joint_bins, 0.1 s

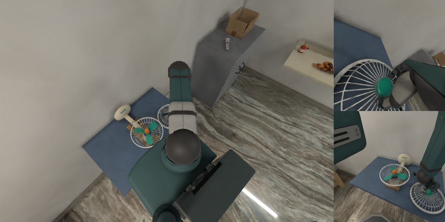R joints 42 87 99 -43 0, 407 -294 60, 0 1 -100, 74 -68 -1, 42, tips 15 8 124, 15 85 125, 6 44 75. Torso joints 961. Base. Camera -10 128 1097, 38 -34 -86, -66 -75 0

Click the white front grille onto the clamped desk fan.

128 128 128 128 128 107 128 131 128 128 126 128 128 128 128 128 128 128 128
